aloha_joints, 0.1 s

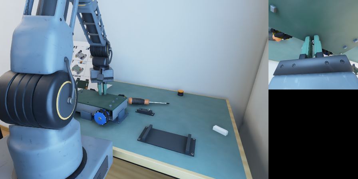R joints -8 22 116 0 41 155, 459 59 82, 1 0 -100, -55 83 0, 9. Torso joints 516. Base. Camera -190 -256 362, 91 23 -35, 26 -97 3
[-0.146, 0.383, 2.028, -0.002, 0.722, 2.707, 0.10, 0.516, 0.000, 0.000, 0.000]

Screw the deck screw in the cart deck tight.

[-0.147, 0.384, 2.028, -0.003, 0.721, 2.707, 0.19, 0.516, 0.000, 0.000, 0.000]
